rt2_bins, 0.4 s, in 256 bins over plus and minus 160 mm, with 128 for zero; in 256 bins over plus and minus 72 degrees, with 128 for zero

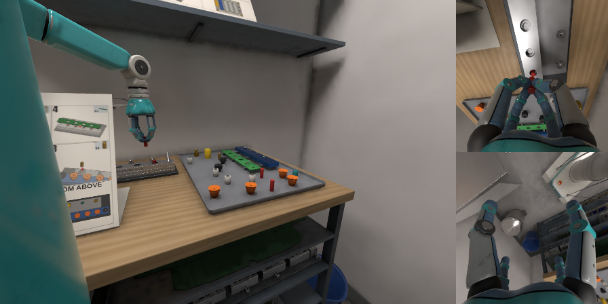R 448 -181 1048, 0 0 -100, 0 100 0, 126, tips 0 -73 123, 72 0 123, 0 72 123, -72 0 123. L 291 686 1013, 1 -2 -100, -34 94 -2, 7, tips 0 10 122, 10 0 122, 0 -11 122, -10 0 123. Base. Head 50 15. Camera 137 72 1118, 62 74 -26, 77 -64 0

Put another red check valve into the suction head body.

0 128 128 128 128 128 128 0 128 128 128 128 128 128 128 128 128 128 128 128 120 130 123 128 128 126 255 128 128 128 128 128 128 128 128 128 128 128 128 128 128 128 128 128
